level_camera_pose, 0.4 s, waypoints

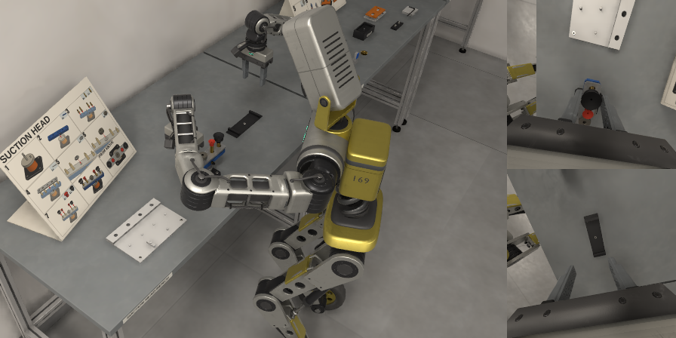R 54 1066 1563, 0 100 0, -81 0 59, 60. L -150 1139 1218, 0 100 0, -81 0 58, 34. Base. Camera 2118, 3 69 72, 100 -5 0
R514766641500600500419500559060 L463785554500600500419500558034 B500500500

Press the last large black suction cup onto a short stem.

L463785555500600500419500558026
